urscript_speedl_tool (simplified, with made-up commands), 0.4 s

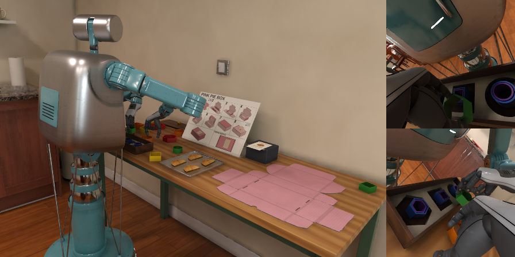R -194 490 1563, -2 100 2, -88 -3 48, 32, tips 15 15 124, 15 79 126, 7 43 74. L -325 482 1636, 0 100 0, 11 0 99, 28, tips 15 -16 124, 15 -74 125, 6 -45 63. Base. Camera 562, 1 28 96, 100 -4 0

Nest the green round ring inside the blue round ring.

right: speedl(in_tool([-0.018, -0.222, 0.001, 0.03, 0.01, -0.11]), a=5)
right: rq_move(171)
right: set_thumb([0.000, 0.000, 0.000])
right: set_index([0.000, 0.000, 0.000])
right: set_middle([0.000, 0.000, 0.000])
left: speedl(in_tool([-0.121, -0.177, -0.002, 0.00, 0.00, 0.30]), a=5)
left: rq_move(221)
left: set_thumb([0.000, 0.000, 0.000])
left: set_index([0.000, 0.000, 0.000])
left: set_middle([0.000, 0.000, 0.000])
set_base([0.000, 0.000, 0.000])
